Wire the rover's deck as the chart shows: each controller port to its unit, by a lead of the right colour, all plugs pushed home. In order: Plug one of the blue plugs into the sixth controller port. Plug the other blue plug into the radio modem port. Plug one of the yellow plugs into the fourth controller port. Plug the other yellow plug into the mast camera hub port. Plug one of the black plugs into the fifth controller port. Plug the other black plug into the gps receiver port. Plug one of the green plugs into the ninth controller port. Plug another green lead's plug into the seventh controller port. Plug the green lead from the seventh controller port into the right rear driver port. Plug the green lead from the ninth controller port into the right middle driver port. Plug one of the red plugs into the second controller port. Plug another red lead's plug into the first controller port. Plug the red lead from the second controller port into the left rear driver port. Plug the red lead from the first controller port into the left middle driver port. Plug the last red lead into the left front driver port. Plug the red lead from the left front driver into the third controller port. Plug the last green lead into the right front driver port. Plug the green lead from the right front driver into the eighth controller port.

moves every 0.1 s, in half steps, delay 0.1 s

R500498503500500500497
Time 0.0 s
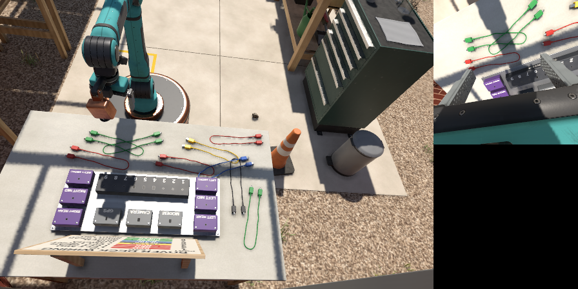C558 R436693405500600500599500485110

R514502501502504499500
R536510499504508499492
R571524496507516499500
R604536495510524497493
R630544495513530497500
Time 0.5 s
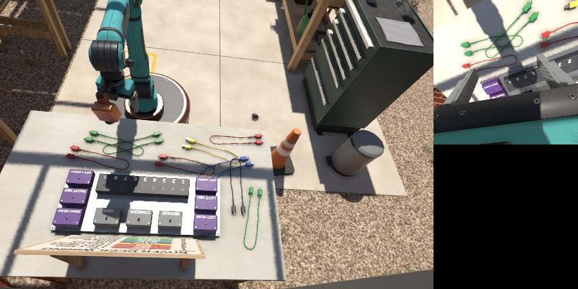C558 R443695405500600503598501480092

R644548493515532496493
R650552494515534493500
R654554493515534493492
R651552493515534490500
R650552488515534490493
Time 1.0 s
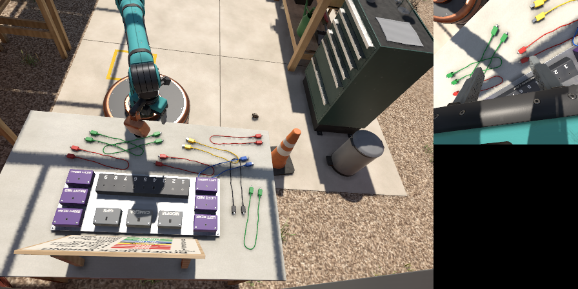C558 R473706403505599512591501458077

R651552483514536489500
R654552480514536489492
R657548483511536488500
R656544486511534488493
R656544489511534488500
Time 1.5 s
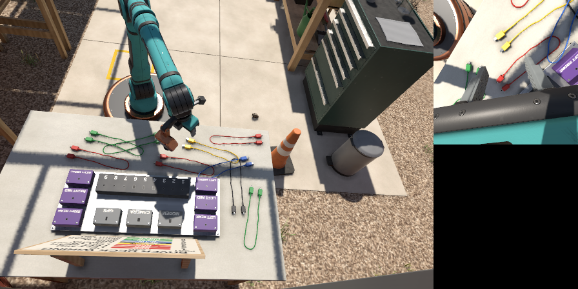C558 R504717400515597519577501437055

R656546489511534486492
R655550487511536486500
R654548486510536484493
R652548484510536484500
R651552483507536484492
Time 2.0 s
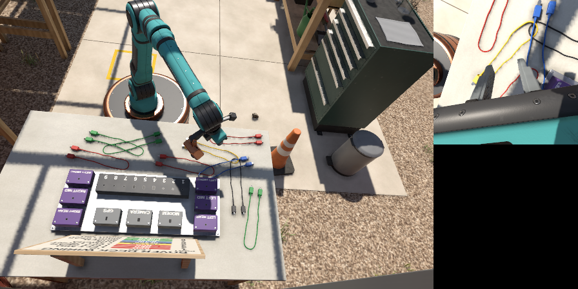C558 R536727397528594522560501420040

R642562485507536484500
R631574486506536482500
R602580489506530485500
R571580492503522487500
R538562492502514493500
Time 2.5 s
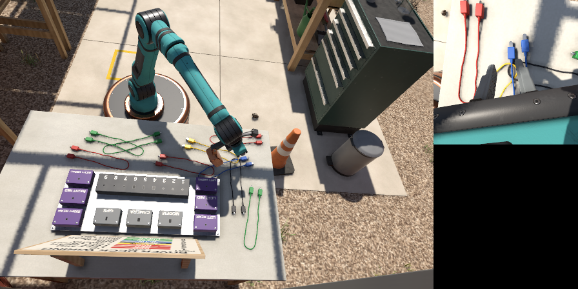C558 R562740395541589519541501409032

R516534497499508496503
hold
R498500501499500498497
hold
hold
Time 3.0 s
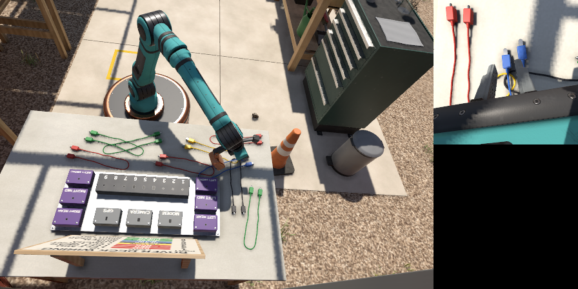C558 R567748394545588517535500406031

R498498501500500500500
hold
hold
hold
hold
R498494504
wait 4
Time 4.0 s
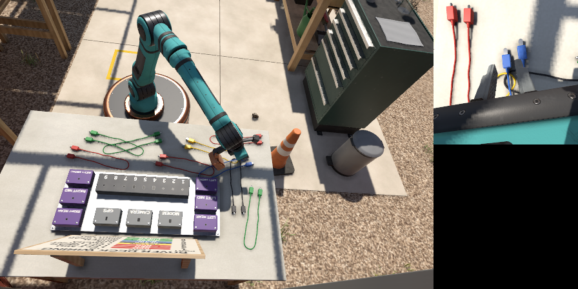C558 R567748394545588517536500407031

R503504503498504507503
R507514505496510514496
R513530507492514522500
R513540507492516525500
R509544505492512519500
R505538506496508511500
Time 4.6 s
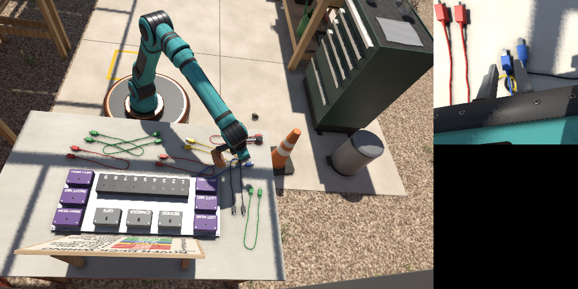C558 R569752394537592512529500404027

R498524504
R498510504
hold
R500496503498500501474
hold
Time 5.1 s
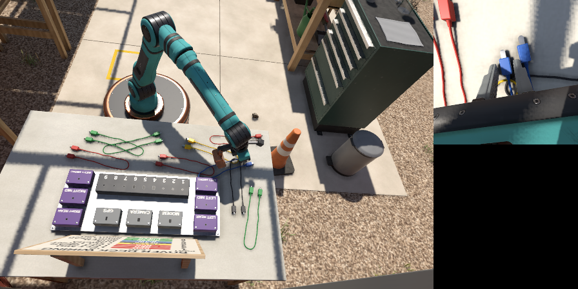C558 R569758395532594509526500403027

hold
R498496501500500500500
hold
hold
R485476504500498503500
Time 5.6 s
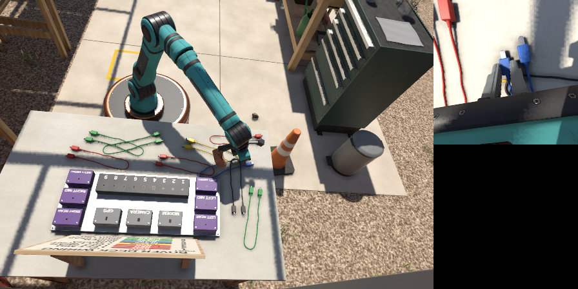C558 R569758395532594509526500403016

R469454507499494506500
R432430514496486514500
R397420522494480521500
R368418528490474526500
R351418529490472529500
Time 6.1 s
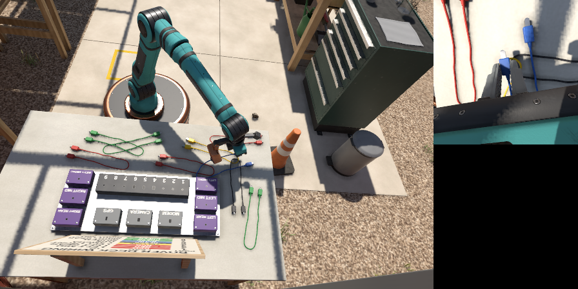C558 R558748397524597509533500406016

R347420527488470530500
R344420524486470530500
R343418519486472530500
R341414516484472528500
R342414515484472528500
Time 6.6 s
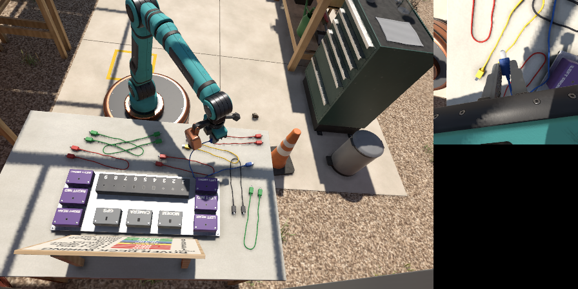C558 R527731401504600502552500415016

R348414516482470528500
R355414518480470526500
R357412521479470525500
R357412524479472525500
R351412526478472523500
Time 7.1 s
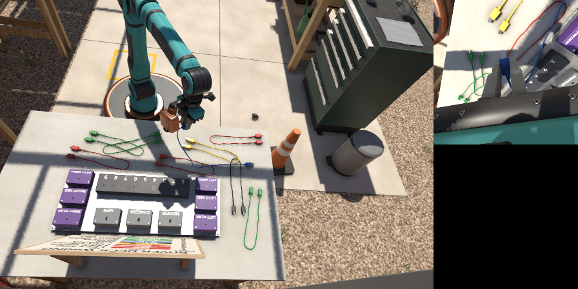C558 R497714404487598488569500427016

R347410527475472523500
R344408524475470523500
R345414513472468523500
R353426491468464524500
R371464446461460524500
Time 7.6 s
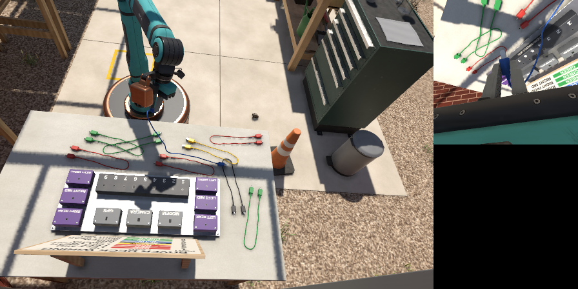C558 R466697408478592467583500444016

R398504403456456525500
R436548371458458521500
R470576359460460517500
R496592356463466512500
R509598356464468509500
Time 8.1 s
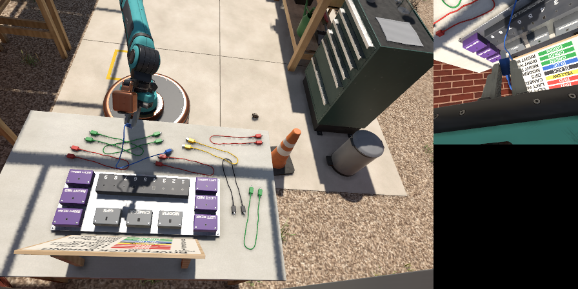C558 R450702386479576438595501469016

R517600360467470507500
R521602367467468507500
R519608384467468504500
R514612403468470502500
R508606434474476500500
